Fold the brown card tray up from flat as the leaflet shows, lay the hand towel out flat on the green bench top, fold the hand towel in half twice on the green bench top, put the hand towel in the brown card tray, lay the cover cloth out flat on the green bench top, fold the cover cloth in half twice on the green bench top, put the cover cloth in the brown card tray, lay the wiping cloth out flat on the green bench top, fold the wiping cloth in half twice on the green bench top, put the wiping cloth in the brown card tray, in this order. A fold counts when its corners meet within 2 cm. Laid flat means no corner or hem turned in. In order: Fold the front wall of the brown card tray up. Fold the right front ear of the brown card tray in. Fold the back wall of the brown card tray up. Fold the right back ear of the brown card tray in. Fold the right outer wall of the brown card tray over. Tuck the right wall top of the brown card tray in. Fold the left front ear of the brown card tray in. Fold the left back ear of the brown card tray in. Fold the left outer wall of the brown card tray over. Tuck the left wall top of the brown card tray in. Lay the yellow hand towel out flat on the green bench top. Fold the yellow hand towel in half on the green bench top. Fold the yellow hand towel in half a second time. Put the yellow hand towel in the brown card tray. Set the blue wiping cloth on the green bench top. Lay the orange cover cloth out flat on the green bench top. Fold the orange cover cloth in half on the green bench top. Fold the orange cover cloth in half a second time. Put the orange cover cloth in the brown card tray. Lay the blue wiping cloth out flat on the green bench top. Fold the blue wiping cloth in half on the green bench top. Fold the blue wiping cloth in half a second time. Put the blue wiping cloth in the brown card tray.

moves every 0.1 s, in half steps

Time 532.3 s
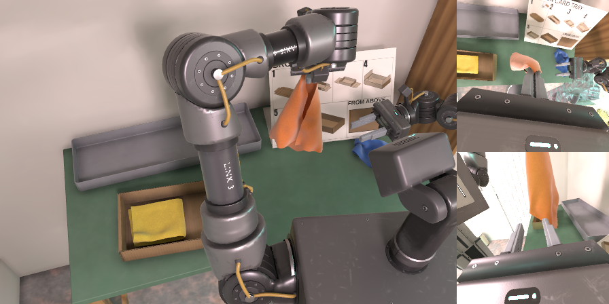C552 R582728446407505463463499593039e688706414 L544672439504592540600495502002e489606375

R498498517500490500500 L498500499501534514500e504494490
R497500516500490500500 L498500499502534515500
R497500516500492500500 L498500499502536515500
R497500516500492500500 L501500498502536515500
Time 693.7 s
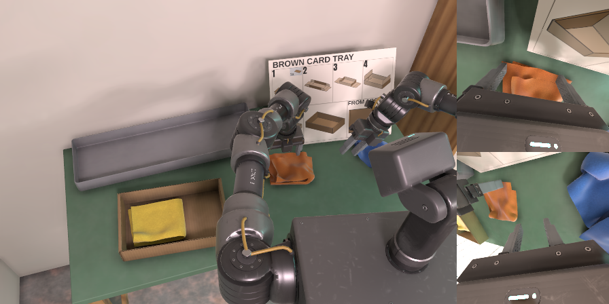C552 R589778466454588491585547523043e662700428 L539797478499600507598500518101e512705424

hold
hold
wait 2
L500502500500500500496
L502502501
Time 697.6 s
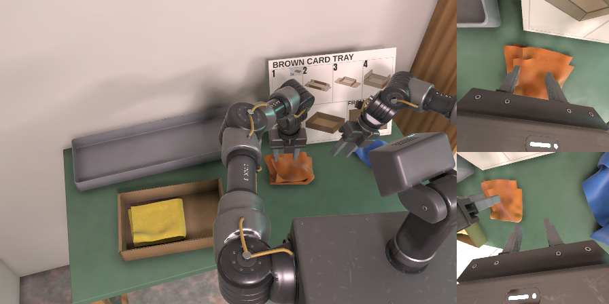C552 R583777463458591493587542524043e657700429 L542790469501600501600499504052e506699425

R524498476 L531524482
R518498479499500502500 L520528489
R512500484 L512526495
R508500491 L507520498
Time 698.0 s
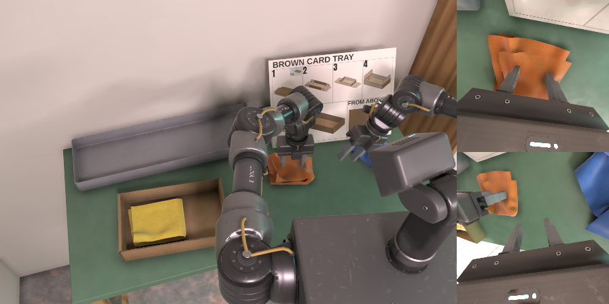C552 R587777459457590492587543524043e664700427 L547795467500600500600500505052e510702424

L503516500
hold
hold
L500502494500498500500
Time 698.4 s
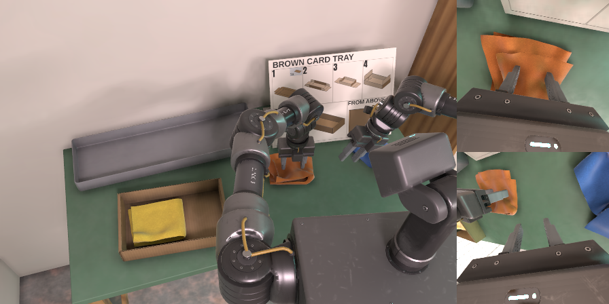C552 R588777459457590492587543524043e664700427 L548797467500600500600500505052e511704424

L503500487500496500500
L506500478500494500500
L507500474500492500500
L506500468500490500500
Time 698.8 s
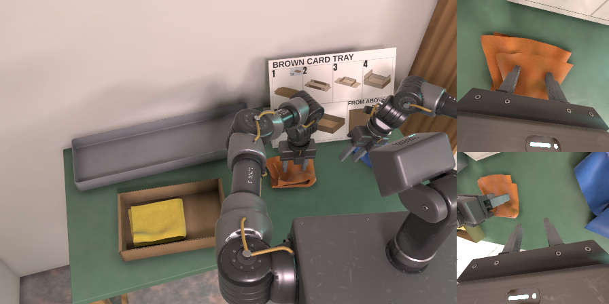C552 R588777459457590492587543524043e664700427 L549797463500600501600500509052e509704424

L506500463500490500500
L510500458500488500500
L511500457498488499500e483500501
L511500457498488499500
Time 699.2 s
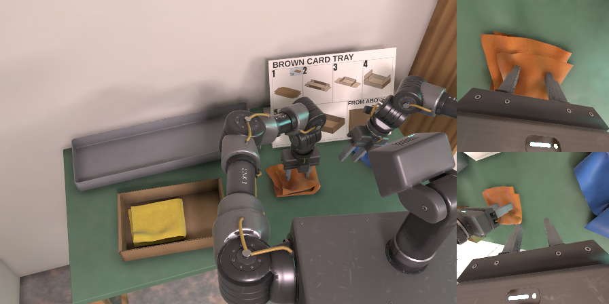C552 R587777459457590492587543524043e664700427 L551797455500600501599500517052e504705424

L509500460500490500500
L507500464500490500500
L505500470499492502500e493498499
Re500492500 L504500474499494502500
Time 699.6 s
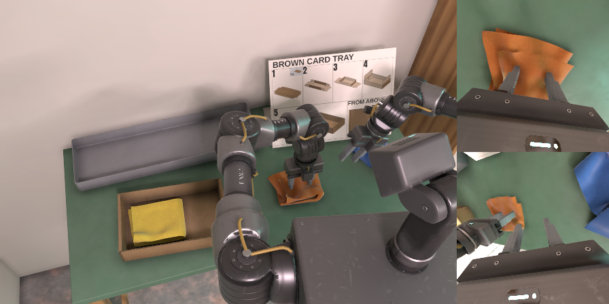C552 R587777459457590492587543524043e664701427 L552797448500600501597500524052e501705424

L504498480500496500500e500488503
L502488489498496499500
L498474496498498499497e496470505
L499464502
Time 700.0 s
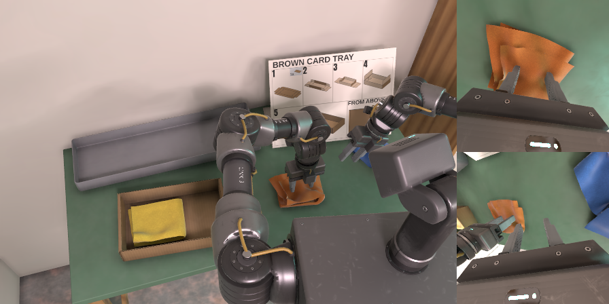C552 R588777459457590492587543524043e664700427 L552794445500600500596500526052e501702425

L494462500501502498496
L483462501501502493506
L468458504505502485490
L449462506505502476500
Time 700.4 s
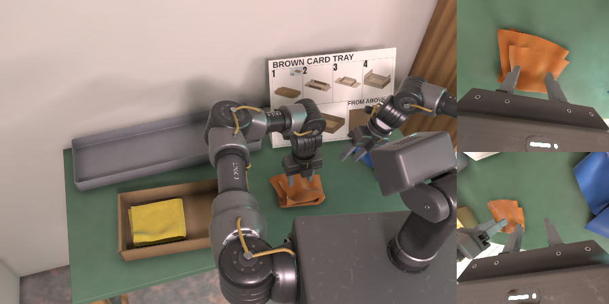C552 R588777459457590492587544524043e664699427 L549787446505600502597495525052e493696425

L438466507508502470500
L430476508506502468492
L431484506508502470488
L441492507508502473500
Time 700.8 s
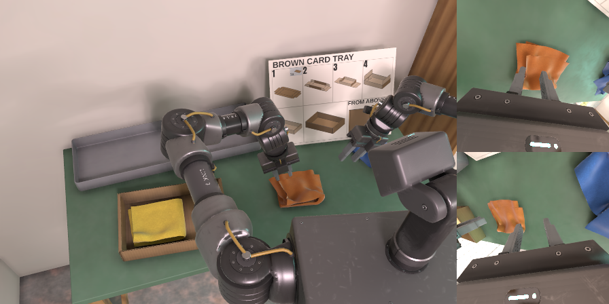C552 R587777459457590492587543524043e664699427 L538782447523597506594476523030e466697417

L452496506507502477500
L472500505505502485500
hold
hold
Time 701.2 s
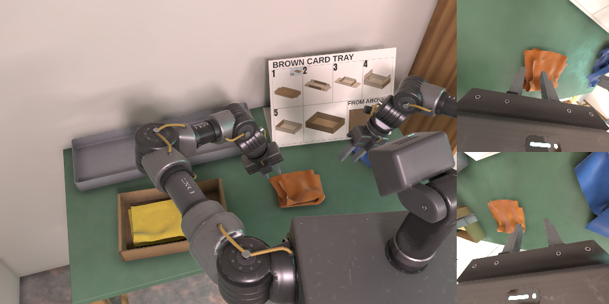C552 R587777459457590492587543524043e664699427 L529781448536593510591463520030e455699411

L500500500
hold
L501504498500498497503
L508510497502494489500
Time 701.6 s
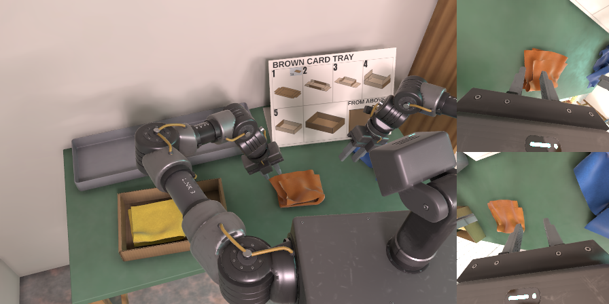C552 R588777459457590492587543524043e664699427 L530781448536593510590462521030e454699410

L515522495504492480496
L520530496508490473500
L522536496509490471500e468554464
L523538498508492473500
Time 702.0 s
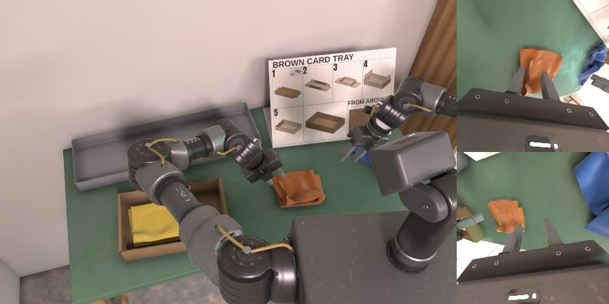C552 R587777459457590492587543524043e664700427 L533787448550585517581447524031e449708405

L520534501505494476500
L516528503503496481500
L509518502504498490500
L503508500
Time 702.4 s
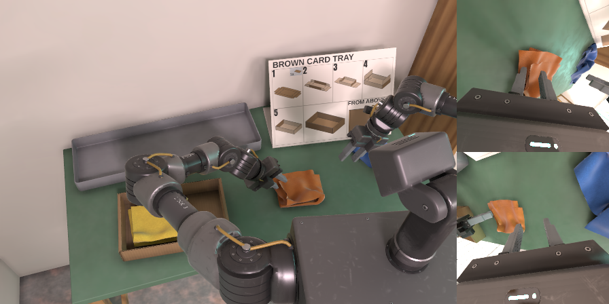C552 R587777459457590492587543524043e664700427 L537793448560578520573437525026e447716401

L500502500501498498500
hold
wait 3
L501498498
L503498500
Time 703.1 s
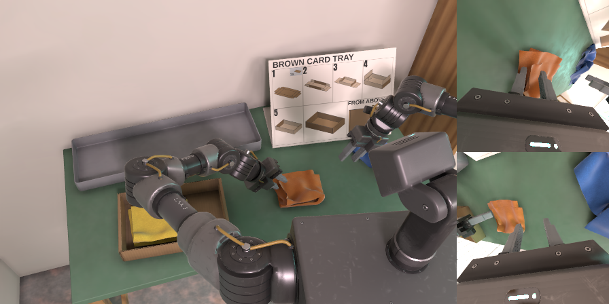C552 R587777459457590492587543524043e664700427 L537793448560577521573436525026e447717400

hold
hold
hold
L503502500
L504502501
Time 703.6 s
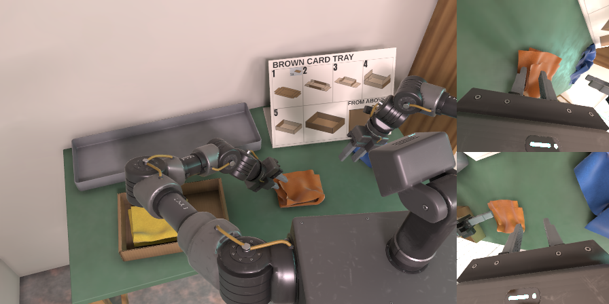C552 R587777459457590492587543524043e664700427 L537793448560577521573436525026e447717400

L506502502
L507500504
L510500504
L510500504
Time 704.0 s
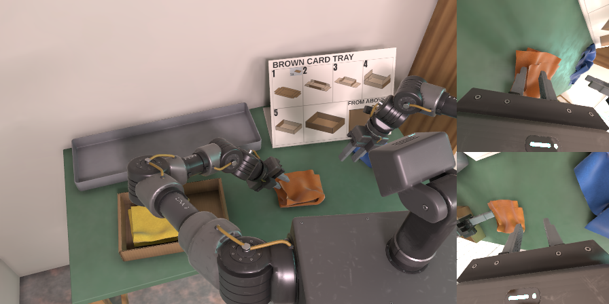C552 R587777459457590492587543524043e664700427 L538793448560577521573436525026e448717401

L510500504
L510498504
hold
hold
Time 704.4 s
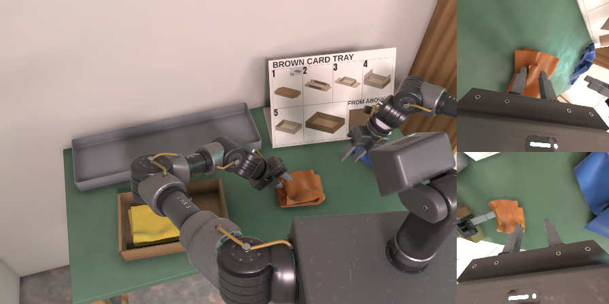C552 R587777459457590492587543524043e664700427 L540793449560577521573436525026e450717402

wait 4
L498500499
hold
hold
L500500500
hold
hold
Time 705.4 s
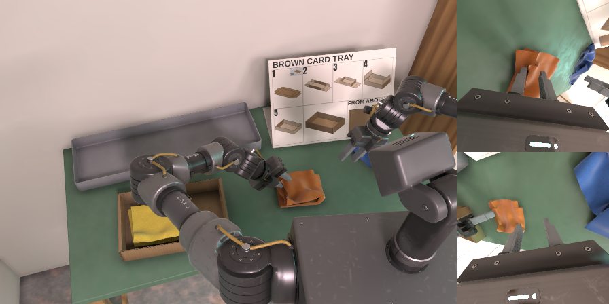C552 R587777459457590492587543524043e664700427 L540793449560577521573436525026e449717402

L504500501
L507500501
L509498502
L509498502
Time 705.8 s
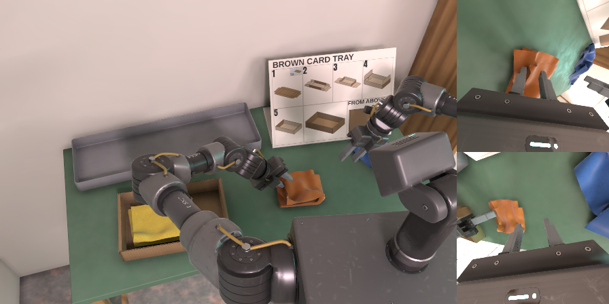C552 R587777459457590492587543524043e664700427 L541793449560577521573436525026e450718403

hold
L503500500
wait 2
L498500499500500500494
L497502497500500500488
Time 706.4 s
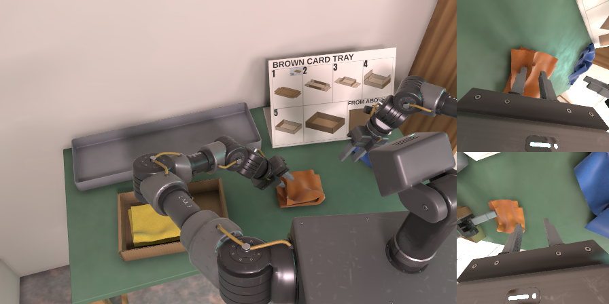C552 R587777459457590492587543524043e664700427 L542793450560577521573436525025e451718403

L494502498
L493502496500500500494
L493502496
L494504498500500500494
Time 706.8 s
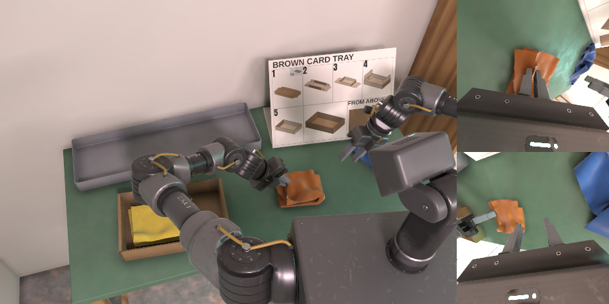C552 R587777459457590492587543524043e664700427 L541793449560577521573436525006e450718402

L494504498
L494504498
hold
hold
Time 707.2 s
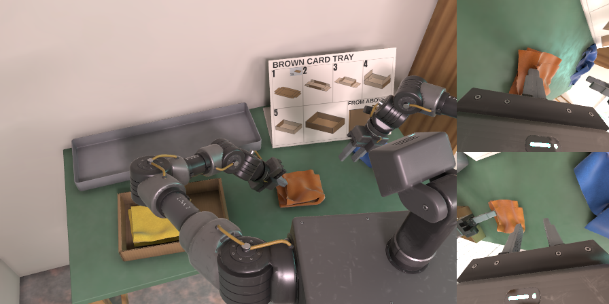C552 R587777459457590492587543524043e664700427 L540794449560577521573436525000e449718402

L500500500
hold
L497496500
L493490502
L490486502
L490488502
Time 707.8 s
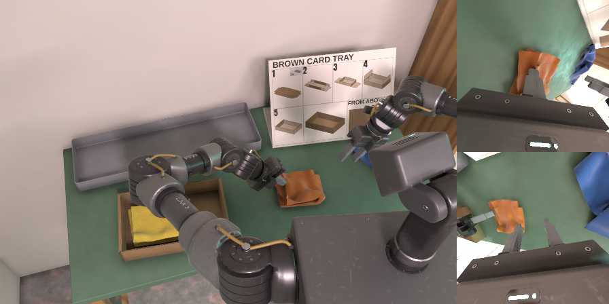C552 R587777459457590492587543524043e664700427 L538793449560577521573436525000e448717401

L494494500
L497498500
hold
hold
L494498495500500500514
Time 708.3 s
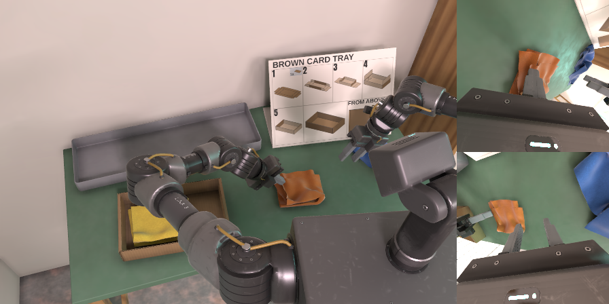C552 R587777459457590492587543524043e664700427 L538792449560577521573436525000e448717401

L492498491500500500515
L494498489
L498502490
L500508494
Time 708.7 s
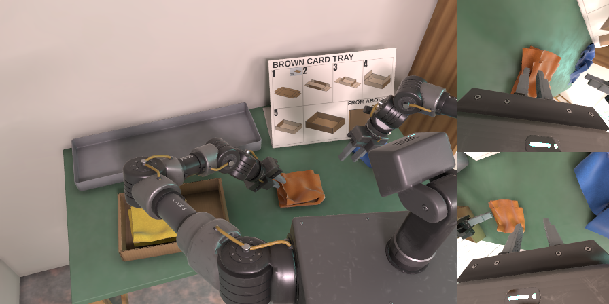C552 R587777459457590492587543524043e664700427 L536792447560577521573436525015e446716400

L503514497
L507512501
L509508502
L511502502
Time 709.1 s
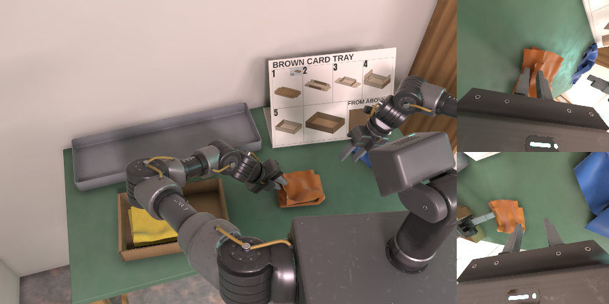C552 R587777459457590492587543524043e664700427 L538794447560577521573436525015e447718400

L511500502
L513500503
L513500503
hold
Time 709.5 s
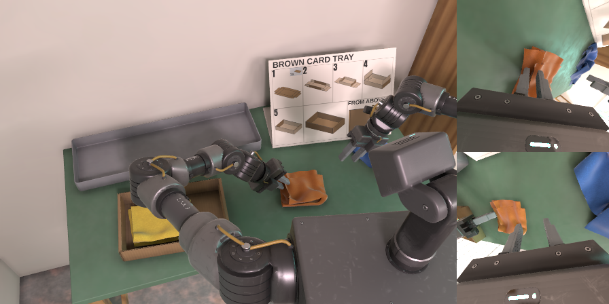C552 R587777459457590492587543524043e664700427 L540794448560577521573436525015e449719401

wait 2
L500498500
hold
L503498503
L507498504
